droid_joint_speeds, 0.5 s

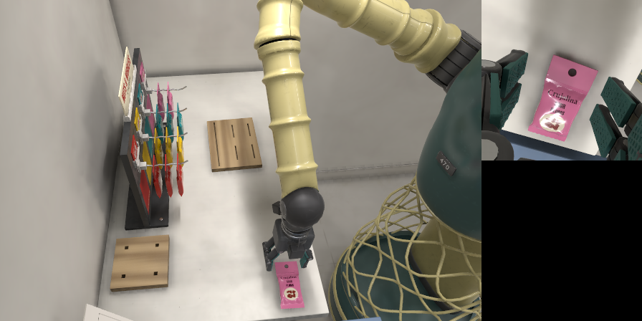R joints 120 14 47 117 103 50 7, 599 36 68, 5 -4 -100, -99 16 -5, 74. Torso joints 605. Base. Camera 836 439 951, -19 -63 -75, -96 28 0

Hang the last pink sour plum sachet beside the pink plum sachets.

[-0.04, -0.02, 0.04, -0.04, 0.09, 0.00, 0.05, 0.34, 0.000, 0.000, 0.000, 0.000]
